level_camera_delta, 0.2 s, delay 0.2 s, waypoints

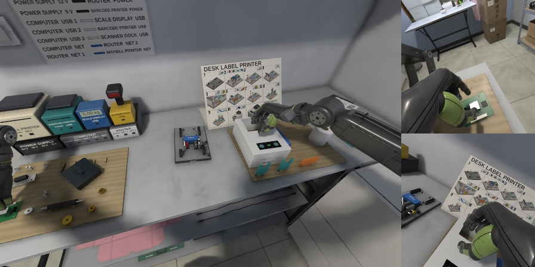R 217 408 470, -31 94 16, -32 -26 91, 30, tips 15 24 124, 21 69 126, 4 69 125, -12 70 122, -28 72 109. L -621 506 205, -31 94 -13, -33 1 94, 17, tips 15 -24 124, 15 -69 125, 6 -43 74, -10 -40 66, -22 -39 60. Base. Head 0 44. Camera 1379, 0 69 72, 100 0 0

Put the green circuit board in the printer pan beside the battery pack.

R500500500499501500499t500500500i500500500r500500500l500500500 L499516501500500500498t500501500i501500500m500500499r500500500l500500499 B500500500 E501500
